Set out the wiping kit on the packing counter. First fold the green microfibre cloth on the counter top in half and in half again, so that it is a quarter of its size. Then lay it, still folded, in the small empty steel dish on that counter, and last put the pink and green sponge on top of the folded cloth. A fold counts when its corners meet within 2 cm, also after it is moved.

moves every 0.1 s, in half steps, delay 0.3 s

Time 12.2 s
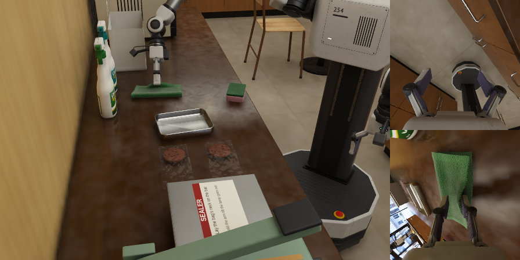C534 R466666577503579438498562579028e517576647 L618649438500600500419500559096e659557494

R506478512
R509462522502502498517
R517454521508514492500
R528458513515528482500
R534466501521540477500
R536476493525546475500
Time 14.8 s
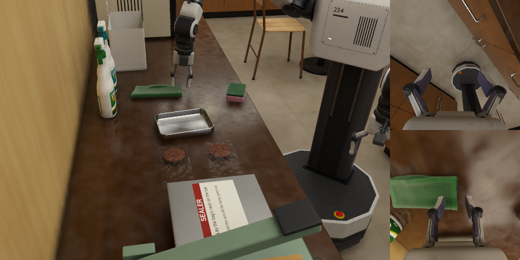C534 R489663571490599499599510505045e528553617 L618649438500600500419500559096e659557495

R504498502
R502504504
R502508504
R500510504
R502510504
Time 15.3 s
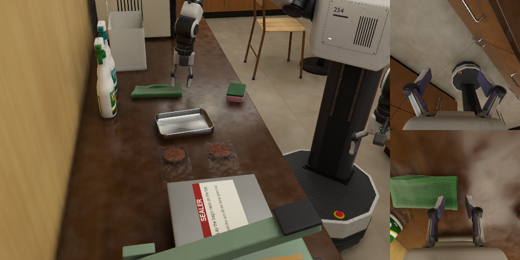C534 R489663571489599499599511505045e528553617 L618649438500600500419500558096e659557495

R502510504
R502508504
R502508502500500500500
R502510502
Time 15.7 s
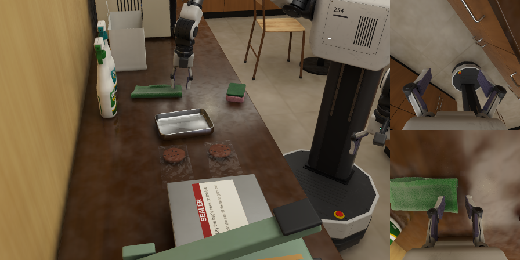C534 R489666571489599499599511505045e527555617 L617649438500600500419500559096e659557495

R504510502
R504510502
R504510502500500500495
R504506500
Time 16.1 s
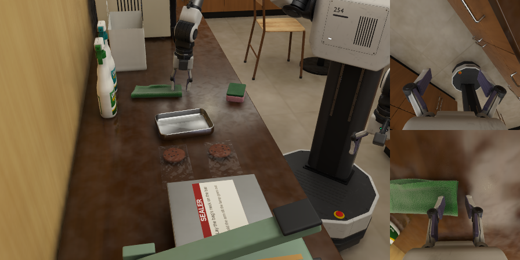C534 R489668572490599499599510505045e526556616 L618649438500600500419500559096e659557495

R504504500500500500485
R502498502
hold
hold
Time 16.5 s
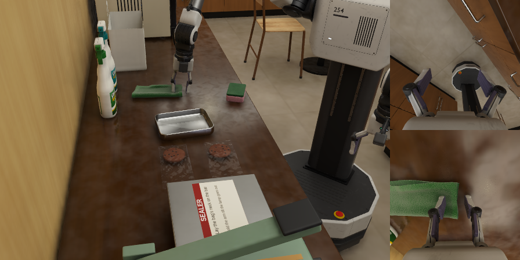C534 R489670572489599499599511505038e526557615 L618649438500600500419500559096e659557495

hold
hold
hold
R504500502500500500489
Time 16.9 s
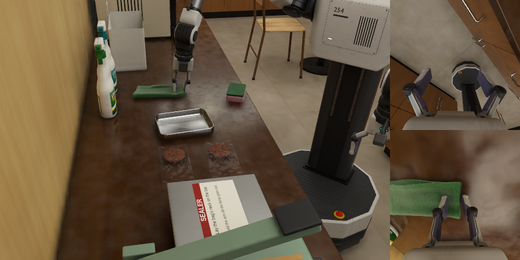C534 R489669572489599499599511505030e526557616 L618649438500600500419500558096e659557495

R506500502500500500480
R508500502
R508500502500500498492
R506500502500500498495
hold
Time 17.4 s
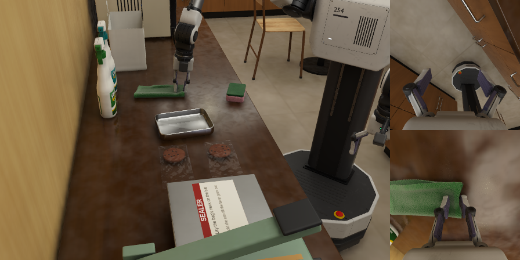C534 R489669572489599499599511505010e526557616 L618649438500600500419500559096e659557495

hold
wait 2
R500484502
R494464502
R482442499
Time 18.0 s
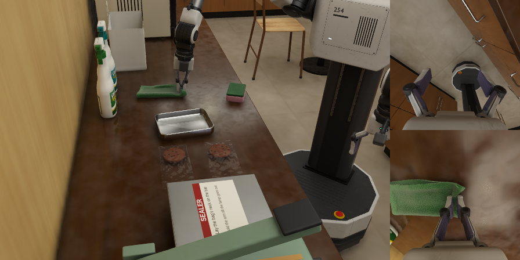C534 R489669572490599499599510505007e526557616 L618649438500600500419500559096e659557495

R468428499
R448436498
R430458498
R420490497
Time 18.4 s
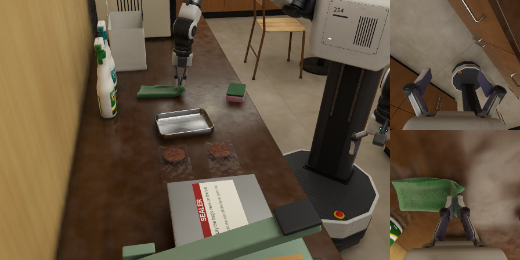C534 R487663572490599499599510505007e527554618 L617649438500600500419500559096e659557495

R418512495
R426526498
R438530498
R456526499
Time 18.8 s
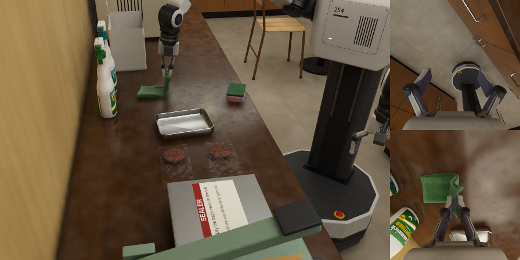C534 R472655571491600499599509505007e525559616 L618649438500600500419500558096e659557495

R472520499
R488510502
R498504502
hold
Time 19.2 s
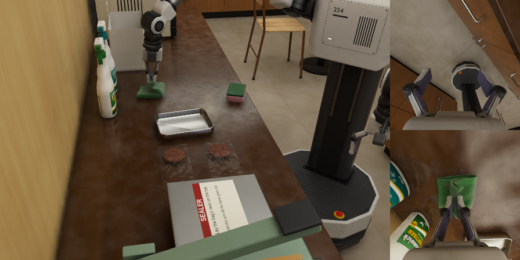C534 R460660571491600500599509505007e522567611 L617649438500600500419500559096e659557495

R504498500500500502500
hold
hold
R496496502
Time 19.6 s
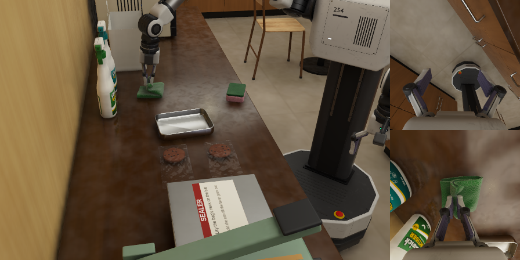C534 R458662571490600500599510505007e522569609 L618649438500600500419500559096e659557495

R490494502
hold
R500496500
hold
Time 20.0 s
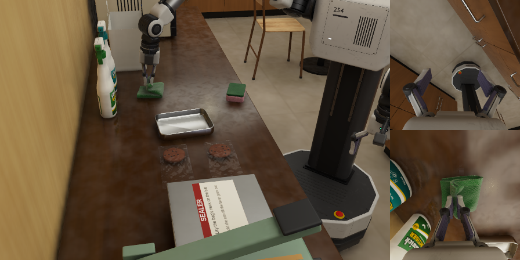C534 R457662571490599500599510505007e522570609 L618649438500600500419500559096e659557495

hold
hold
R502498502500500500521
hold
hold
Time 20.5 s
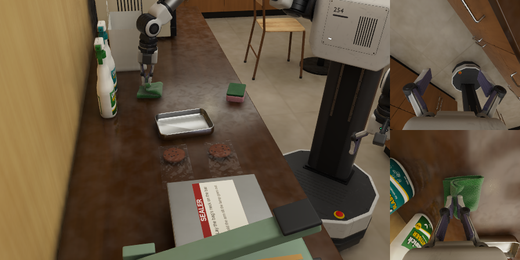C534 R456661570490599499599510505007e522570609 L618649438500600500419500559096e659557495

hold
hold
hold
R506478502500498500500
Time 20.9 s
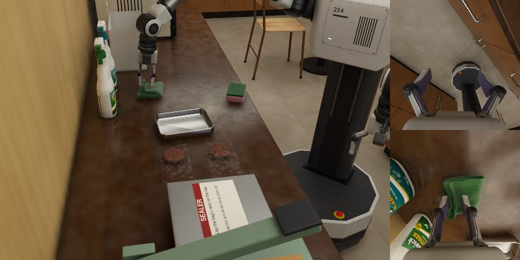C534 R456662570490599500599510505028e521570609 L617649438500600500419500559096e659557495

R506462502500492500500
R506462500502472500500
R508474500504452498527
R508484500506442496500
R508488500506440496500
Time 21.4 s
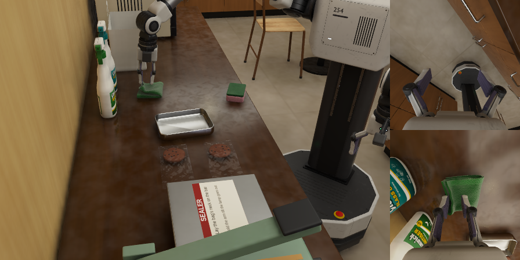C534 R456657570490599499599510510028e522567610 L617649438500600500419500559096e659557495

R510492500506438496500
R510494500504438496500
R510496500504438496500
R510500502502440496500
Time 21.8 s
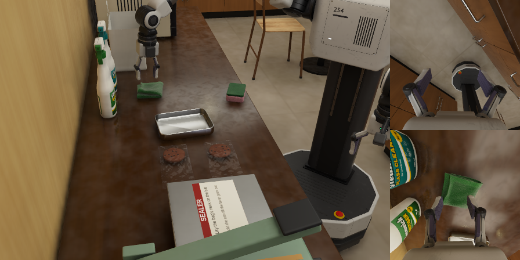C534 R457655570493600500587507548055e523567610 L617649438500600500419500558096e659557495

R510502500502440496500
R508506502502440496500
R508508500502438496500
R506510500502438496500
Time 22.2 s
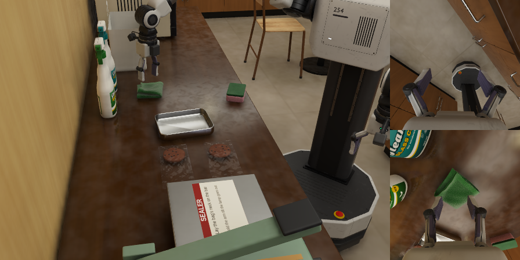C534 R459655570496600499559503581055e522567610 L618649438500600500419500559096e659557495

R506510500502444498500
R504510502500452498500
R504510502500466498500
R504508502500478498500
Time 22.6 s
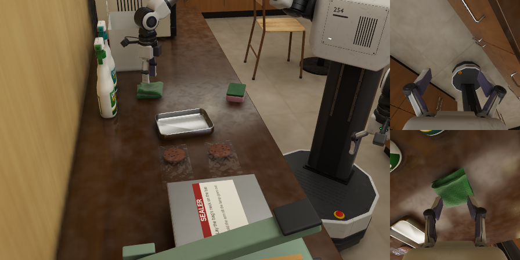C534 R459657570499600500519500598055e522570608 L618649438500600500419500559096e659557495

R504504500500488500500
hold
hold
hold
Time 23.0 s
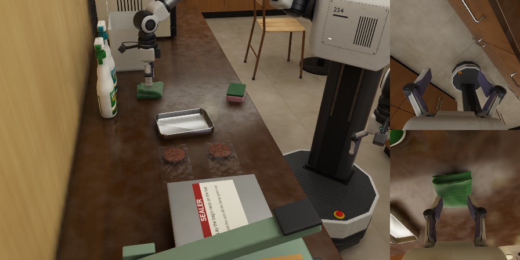C534 R460659570500600500498500600055e521571608 L618649438500600500419500559096e659557495

R504500502
R502504502
R502508502
R502510502
R504510502
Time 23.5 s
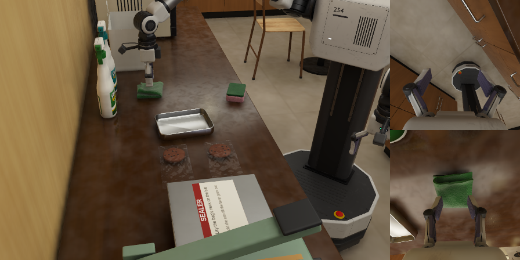C534 R460659570500600500496500600055e521571608 L618649438500600500419500559096e659557495

R504508502
R504508502
R504508502
R504510502
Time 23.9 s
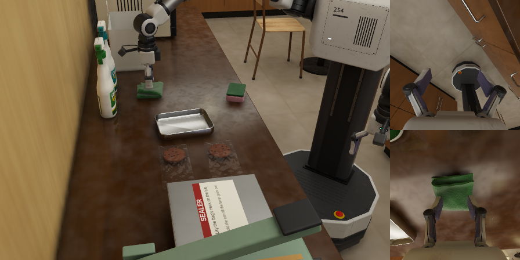C534 R459662570500600500496500600055e521573607 L617649438500600500419500559096e659557495

R502510502
R502510500
R504510500
R504510500
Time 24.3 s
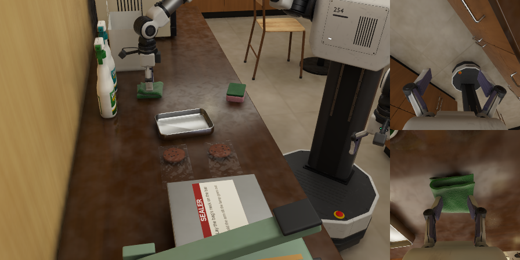C534 R459664571500600500496500600055e521574607 L618649438500600500419500559096e659557495

R504508502
R504510502
R504512502
R504498500
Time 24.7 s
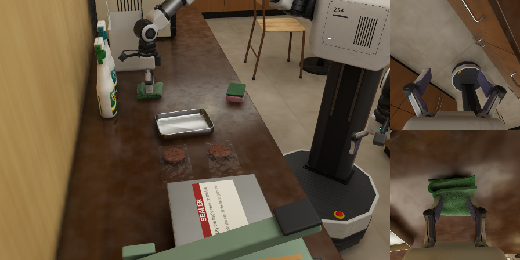C534 R459667570500600500496500600055e520576606 L618649438500600500419500559096e659557495

hold
hold
hold
hold
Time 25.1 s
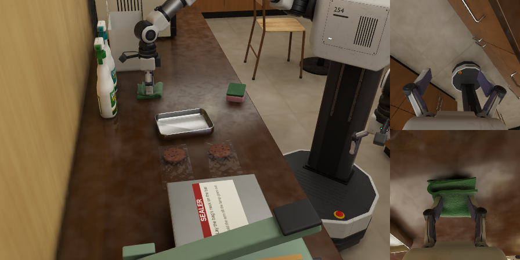C534 R459667570500600500496500600055e520576606 L618649438500600500419500559096e659557495

R504500502
R504500502500500500495
hold
R504502502500500500490
R504504502500500500490
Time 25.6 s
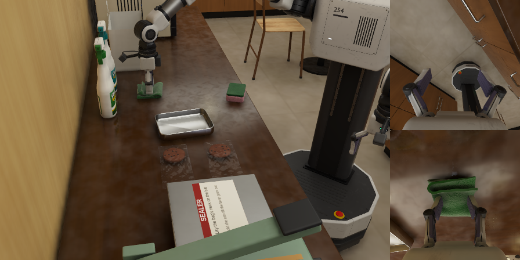C534 R459667570500600500496500600055e520576606 L618649438500600500419500559096e659557495

R502504502500500500490
R500502502500500500490
R500502502500500500490
R500504502500500500490
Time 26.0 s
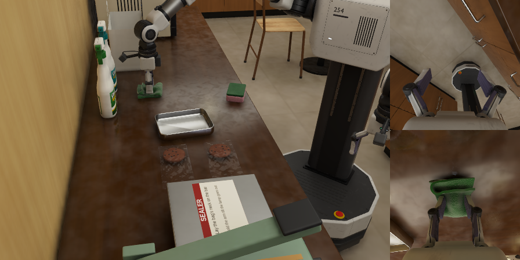C534 R459667570500600499496501600041e520576606 L618649438500600500419500558096e659557495

R500504502502500500490
R502502502502500500490
R502504502500500500491
R502504502500500500492
